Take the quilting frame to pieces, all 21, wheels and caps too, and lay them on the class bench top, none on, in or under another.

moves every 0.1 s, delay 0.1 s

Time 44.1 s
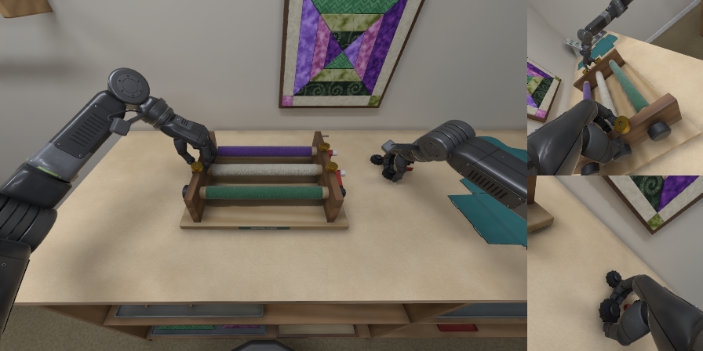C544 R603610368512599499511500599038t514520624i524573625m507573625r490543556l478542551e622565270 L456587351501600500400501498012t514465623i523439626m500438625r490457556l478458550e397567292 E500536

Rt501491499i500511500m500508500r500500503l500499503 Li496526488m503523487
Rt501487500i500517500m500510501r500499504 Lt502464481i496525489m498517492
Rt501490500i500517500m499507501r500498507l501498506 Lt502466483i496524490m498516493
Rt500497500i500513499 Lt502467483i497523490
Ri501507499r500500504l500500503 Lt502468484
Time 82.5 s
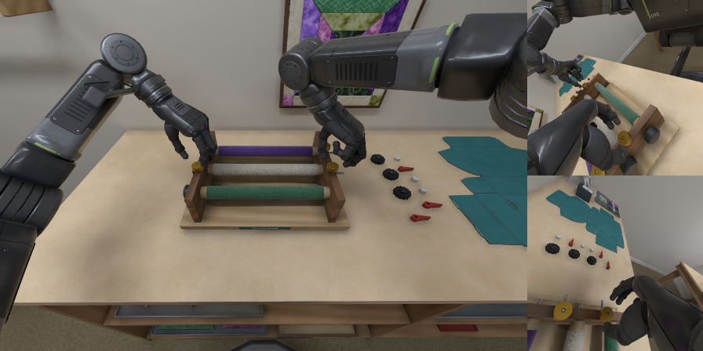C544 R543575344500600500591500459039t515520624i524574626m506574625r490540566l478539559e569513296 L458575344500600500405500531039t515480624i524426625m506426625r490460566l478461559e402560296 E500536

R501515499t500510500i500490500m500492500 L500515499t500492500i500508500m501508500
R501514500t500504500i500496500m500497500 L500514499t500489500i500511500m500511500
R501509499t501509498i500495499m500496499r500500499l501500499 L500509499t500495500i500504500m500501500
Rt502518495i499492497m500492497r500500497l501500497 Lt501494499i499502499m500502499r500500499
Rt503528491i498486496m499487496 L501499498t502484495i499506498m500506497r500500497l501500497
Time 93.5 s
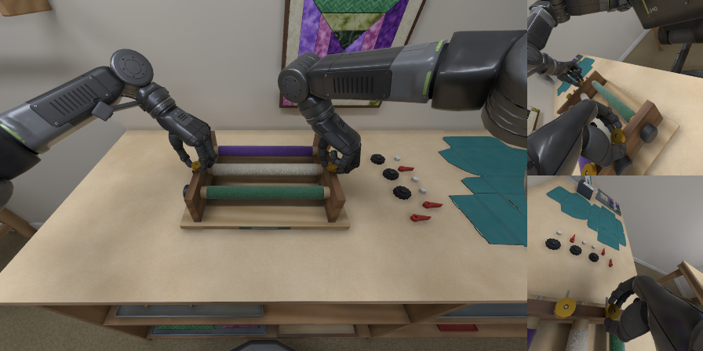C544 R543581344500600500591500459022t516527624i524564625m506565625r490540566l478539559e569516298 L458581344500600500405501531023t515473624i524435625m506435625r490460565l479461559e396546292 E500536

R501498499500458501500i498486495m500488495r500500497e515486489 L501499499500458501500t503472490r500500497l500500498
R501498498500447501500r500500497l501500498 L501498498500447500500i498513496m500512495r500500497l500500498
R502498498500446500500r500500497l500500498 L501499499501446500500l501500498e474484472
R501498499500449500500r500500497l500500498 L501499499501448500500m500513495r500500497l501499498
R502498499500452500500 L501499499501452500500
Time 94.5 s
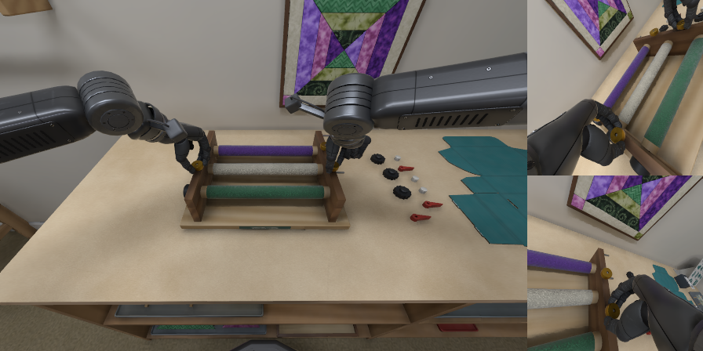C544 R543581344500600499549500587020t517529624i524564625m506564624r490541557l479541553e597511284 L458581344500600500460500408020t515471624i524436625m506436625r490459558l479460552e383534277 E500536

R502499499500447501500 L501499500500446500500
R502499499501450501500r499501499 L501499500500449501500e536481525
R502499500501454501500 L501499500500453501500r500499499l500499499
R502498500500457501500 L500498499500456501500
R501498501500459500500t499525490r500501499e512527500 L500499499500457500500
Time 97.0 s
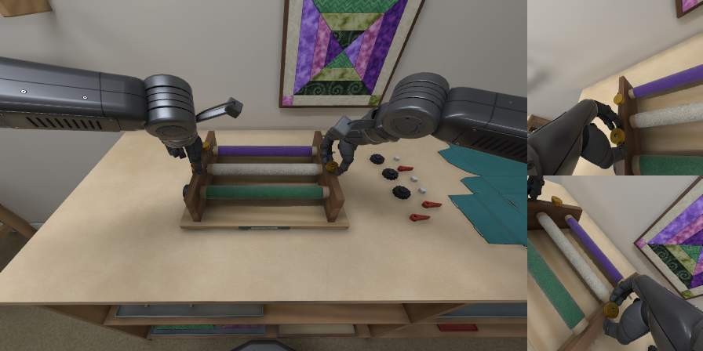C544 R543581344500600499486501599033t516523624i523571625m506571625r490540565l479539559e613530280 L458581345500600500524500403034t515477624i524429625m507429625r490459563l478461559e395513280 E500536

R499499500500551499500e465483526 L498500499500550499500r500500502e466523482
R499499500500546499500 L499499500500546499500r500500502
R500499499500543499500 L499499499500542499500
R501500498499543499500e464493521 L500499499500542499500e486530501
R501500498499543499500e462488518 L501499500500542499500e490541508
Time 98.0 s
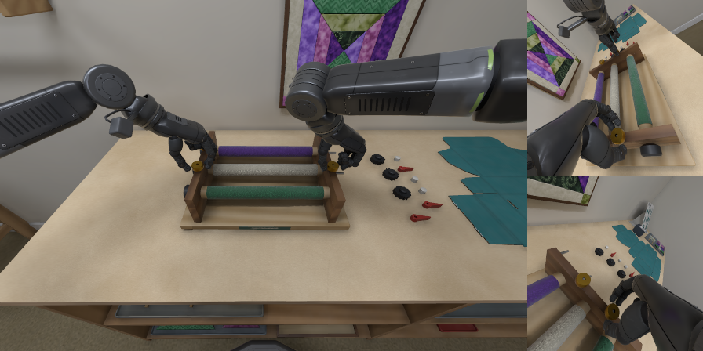C544 R543581344500600500600500505032t515523624i523570625m506571625r490540566l479539560e575513296 L458581345500600500401500484032t515476624i524430625m507430625r490459566l478461559e388544285 E500536

R501499499500541500500i500496500m500496500 L502498499500542499500t500496500i499505500m500505500e531509527
R501499499500518500500t500503500i500496500m500496500 L503499499500519500500t500496500i499505500m500501500
Rt500499500i500496500m500500501 L501498498t500496499i499502499m500502499
Ri500496500m500501500 Lt501485496i499506498m499506497r500500498l501500499
Rt500509498i500498499m500496498l500500499 Lt503475491i499510496m499511495r500500497l501500497
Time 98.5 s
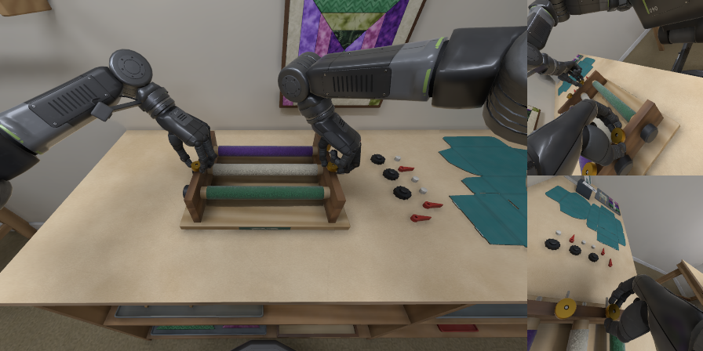C544 R543581344500600500591500458024t515526624i524565625m506566626r490540566l479539560e569515297 L458581344501600500405501531024t515474625i524435626m507434625r490459566l478461559e395546291 E500536

R501500499500490500500t501517496i499494498m500492497r500500497l500500497 L501499499500491501500t504472490i499512496m499513495
R501500499500469500500t501514497i499495498m500493498 L501498499500469501500t504472490i498513496r500500497l501500497
R501499499500451500500t501515496i499493498m500492497r500500497l501500497e520486487 L501498498500451501500r500500497e469494473
R501499499500445500500t501517495i499491498m500491497r500500497l501501498 L501498498501445500500l500500498
R501499499500448500500t501520494i498490497m499490496l501501498 L502499499501447500500m500512495r500500497l500500498e477483474
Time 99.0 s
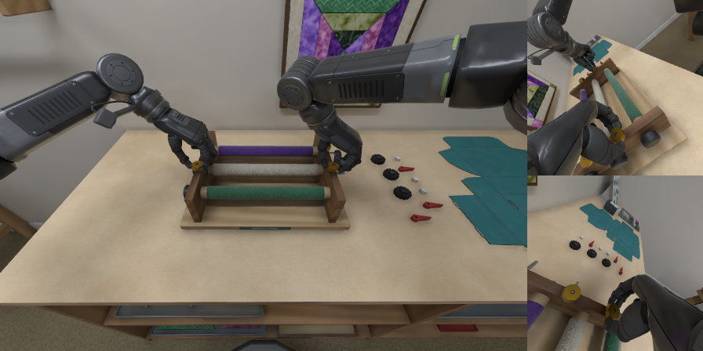C544 R543581344500600500600500495021t516528624i524564625m506565625r490540563l479539557e573511295 L458581344499600499400499494020t514471624i524436625m506436625r490460561l479461555e388545285 E500536

R502499499500451500500t501523492i498489496m499489495r500500497l500500498e534494483 L502499499501450500500
R502499499500453501500t502526491i498488496m499488495l500500498 L501499499500453500500r500499497l500499498
R502499499500454500500r500501497l500500498 L501499499500454500500
R502499499500454500500l500501498e539506481 L501499499501453500500e506480500
R502499499500454500500r500501498l500501498 L501499499501453501500r499499499l500499499
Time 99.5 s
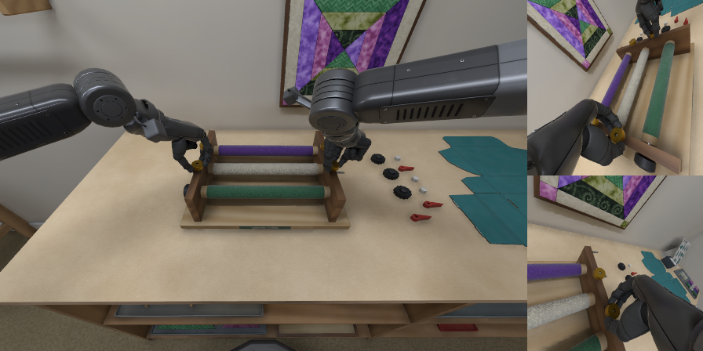C544 R543581344501600500562500578020t516529624i524563625m505564625r490541558l479540553e594510284 L458581344500600499446500416020t514471624i524436625m506436625r491459557l479460552e382534277 E500536

R502499499500452501500e542515478 L501499500500451501500e522477514
R502499499500448501500t501525491r499501498l500501499 L501499500500447501500
R502499500500448501500 L501498500500447501500r500499499l500499499
R502499500500452501500e528522484 L500498500500451501500e537484525
R502499500500457501500 L500498500500455501500
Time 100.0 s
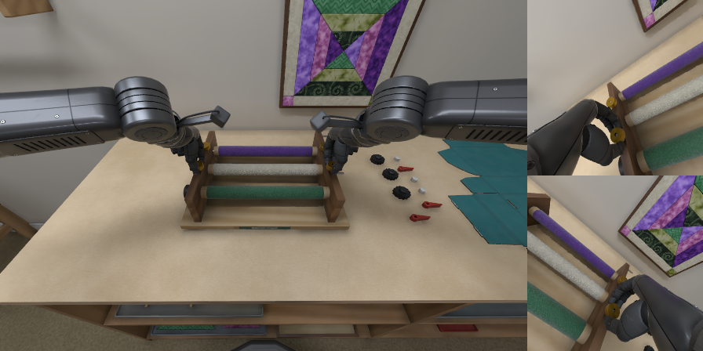C544 R542581344501600500488501599020t516529624i524564625m505564625r490542556l478542551e610518276 L458581345501600500522499402020t514471624i524436625m506436625r490458557l478459551e392527284 E500536

R501499500500459501500 L500498500500457502500
R501499500500458501500e512535504 L500498499500457502500e536493519
R501499501500458501500e508544512 L500499499500458501500e539484514
R501499501500455501500t500525491r500501500e499550519 L500499499499455501500e544475509
R501499500499452500500e489544525 L500498499499451501500e548475507
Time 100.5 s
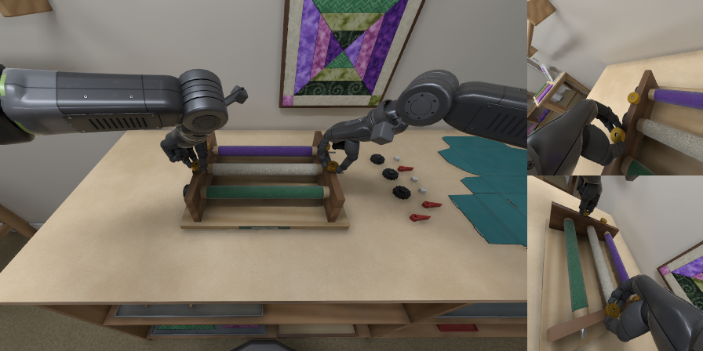C544 R542581344501600500423500564020t516529624i524564625m505564625r490542556l478542551e617532275 L458581345501600500583500445020t514471624i524436625m506436625r490457556l478458551e409521294 E500536

R501499500499447500500 L499498499500446501500e548484508
R500499500499442500500 L499498499500442500500e539499510
R500499500499448501500t499515495i498492497m501493497 L499498499500449500500t503483495i499508498m500507498
R499498499499469501500t500502500i500498500m500498500 L499497499500470500500t500497500i500501500m500501500
R500498499499499500500t500499500i500501500m500501500 L499497499500499500500t500501500i500499500m500499500
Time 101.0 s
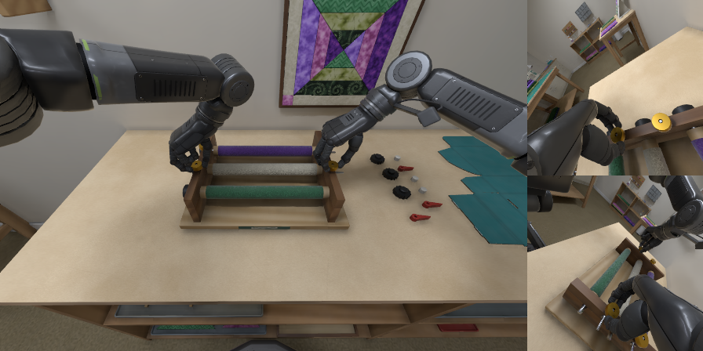C544 R542581344500600501402500479020t517530624i524565625m505565625r490543556l478542551e606545289 L458581344500600500595500532021t514471624i524435625m506435625r490457556l478458551e429516298 E500536

R500499499499530499500t499498500 L499498498500530500500t500501500i500498500
R500500499499549500500t499498500i500501500m500502500 L500499498500549500500t500501499m500498499e479486488
R500499498500555501500t500497500i500501500m500502500 L500499498500556500500t500502500i500497500m500498500
R499498498500553501500t500496500i499503500m500504500r500499502l500499502e522483473 L499499499500553500500t500505500i500496500m500495500r500501502l500501502e470489484
R499499499500550501500t499497500i499504500m500504500r500497504l501498503 L499500500500549499500t501504500i500496500r500501504l500501503
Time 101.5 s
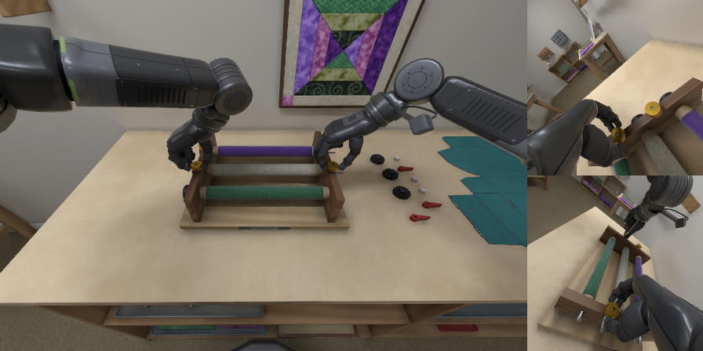C544 R543581344501600500403501525027t516526624i525568626m505568625r490543556l478542551e614544282 L457581344500600500599500485026t514474624i524432625m506433625r490457556l478458551e422512295 E500536

R498499500500547500500t499498500m501502500r500498506l501498506 L499500500500546499500i500498500m501498500r500503505l501502506
R498499499500545500500i500501500r500499504l500500504 L499500499500545499500r500501506l500501504e465501483
R498498499500546500500l500500503 L499499499500546500500l500500503
R499498499500547500500r500500502l500500502e488479507 L499498499500546500500r500499503l500500502
R499499499500549500500i500499500 L499499499500548499500r500500502
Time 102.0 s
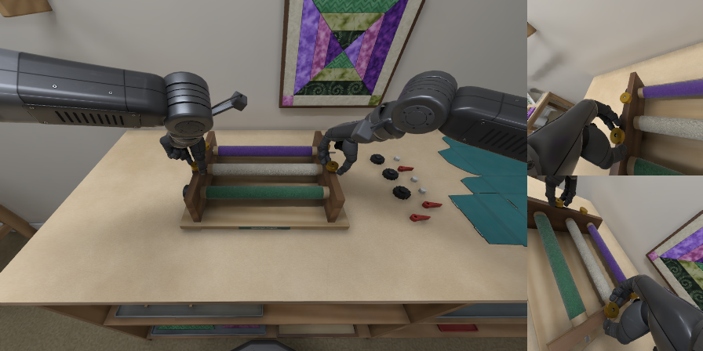C544 R543581344500600500454501589033t516523624i524572626m506571625r490540562l478540557e617535276 L458581345500600499555500416033t515477624i524429625m507429625r490460563l478460557e405511286 E500536

R499499500500553500500r500500502e472477521 L499499499500552499500r500500502e458520477
R499499500500553500500r500500502l500500501 L498500499500552499500l501500501
R500498500500549499500r500500502 L499499499500548499500r500500501
R500499499500544499500e464489524 L499500499500543499500
R500499499500543499500l501499501 L500499499500542499500l500501501
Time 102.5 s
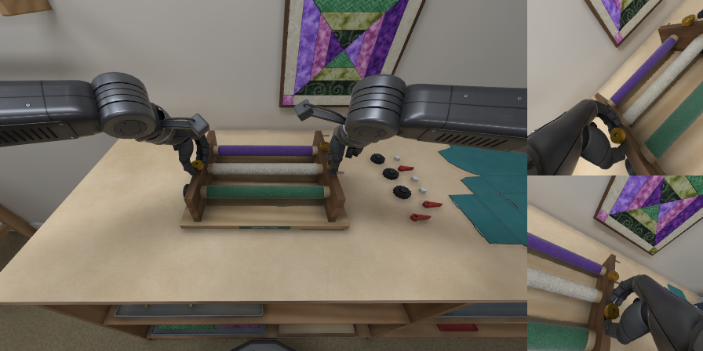C544 R543580344499600500538500592033t516523624i524571626m506571625r490540565l478540559e605525285 L458580344499600500471499404033t515477624i524429625m507429625r490459566l479460559e387521276 E500536

R500499499499543499500e463492520 L501499500500542499500e490527503
R500500498499543500500e461484515 L501498500500542499500e496537510
R500500498499545500500e457476511 L500499500500545500500e501547518
R501499499500549500500e453475508 L499500499500550500500e512549525
R501498500500553499500t499504500i500494500m500496500e453482508 L500500499499554500500t500496500i500505500m500504500
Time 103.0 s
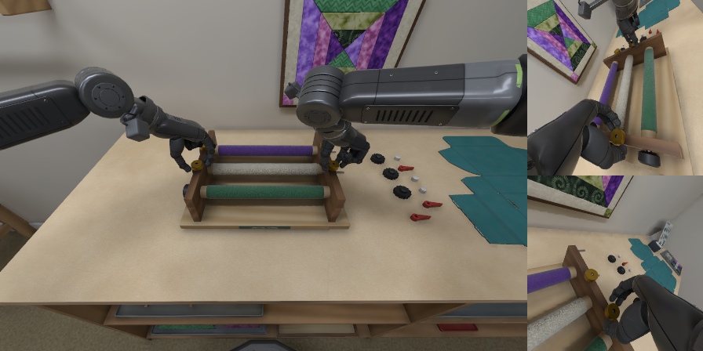C544 R543581344500600500591500541032t516523624i524571626m506571625r490540566l479539560e586518294 L458580345499600500414500449033t515477624i524429625m507429625r490460566l479461559e383537279 E500536

R501498499500557500500m500495500e457494510 L501499499499557500500
R501498499500551500500t500504500i500494500m500495500e466501509 L502497499500552499500t500496500i500505500m500505500
R501499499500530500500t500504500i500495500m500495500 L503498498500531499500t500496500i500505500m499500500
Rt500502499i500497499m500499499 L502498498i500502500m500499500
Rt501513497i499494498m500494498r500500498l500501498 Lt500494499i499503499m500503499
